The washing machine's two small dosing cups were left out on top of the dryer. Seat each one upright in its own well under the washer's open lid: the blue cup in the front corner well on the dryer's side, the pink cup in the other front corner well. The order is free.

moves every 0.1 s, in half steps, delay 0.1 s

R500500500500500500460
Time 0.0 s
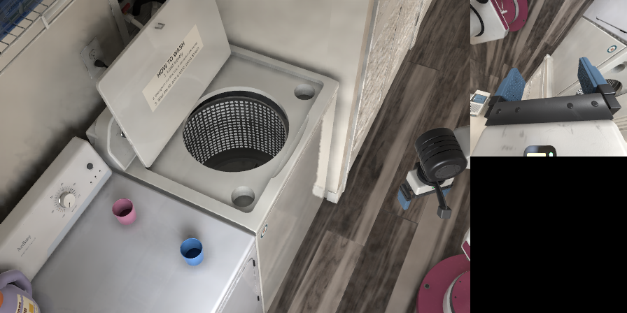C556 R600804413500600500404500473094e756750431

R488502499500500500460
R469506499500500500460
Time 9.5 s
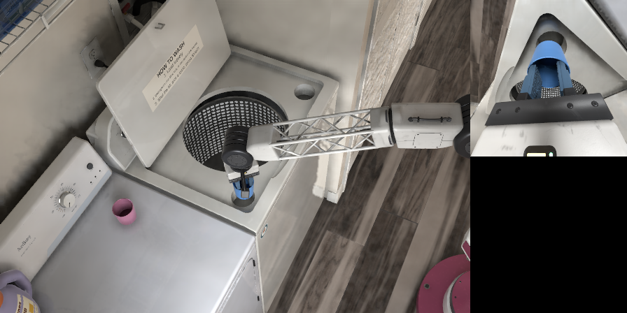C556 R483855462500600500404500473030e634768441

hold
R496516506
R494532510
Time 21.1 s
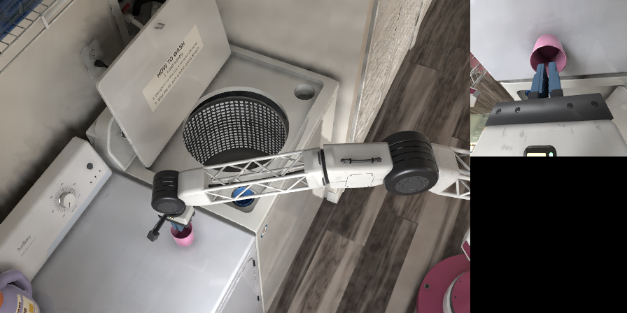C556 R435854427499600500409499541006e591785428

R498526496
R498534496
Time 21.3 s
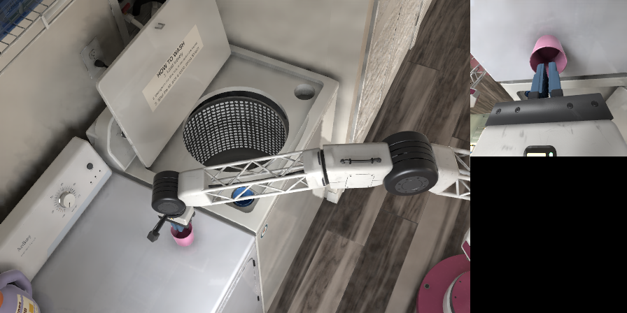C556 R435856427499600500409500541006e590786428

R499530498
R500520500
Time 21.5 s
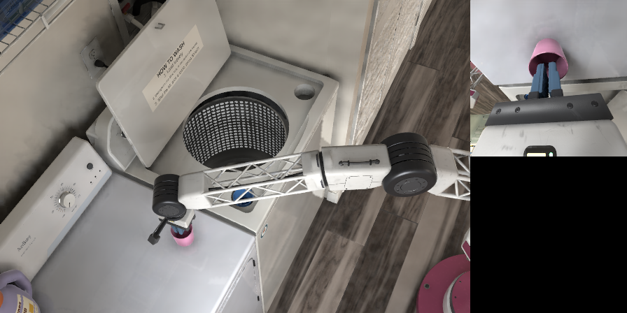C556 R435860427499600500409499541006e590787428

R501512502502500499528
R500506500
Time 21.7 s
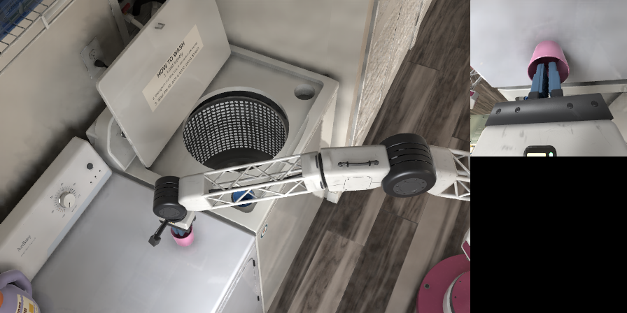C556 R435861427499600500409499541006e590787427

R500506500
hold
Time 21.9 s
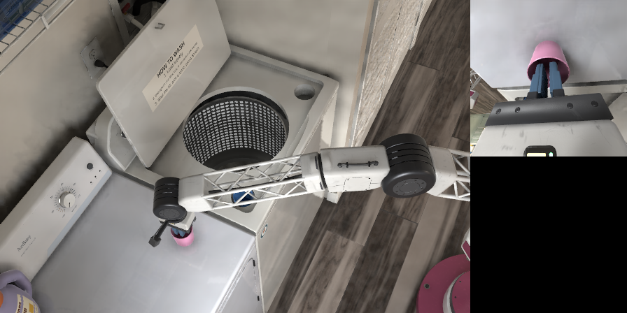C556 R435862427500600500409499541023e589788427

hold
hold
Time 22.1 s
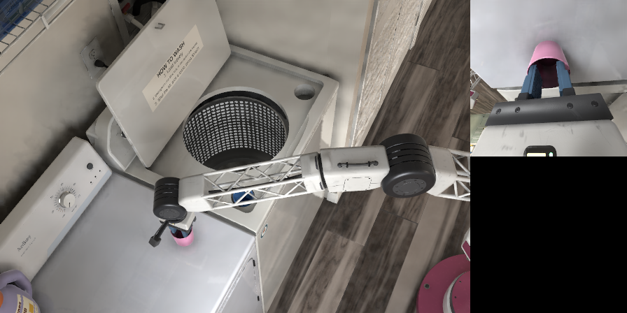C556 R435862427500600500409499541029e589788427

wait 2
R498482501500498500500
R500464504500496500500
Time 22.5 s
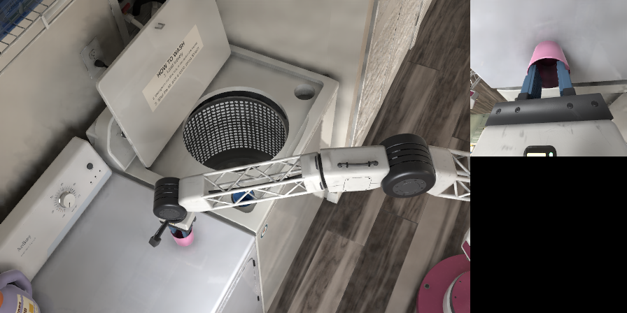C556 R435861427500600500409500541029e589787427

R508444516500494500500
R519440531500492500500
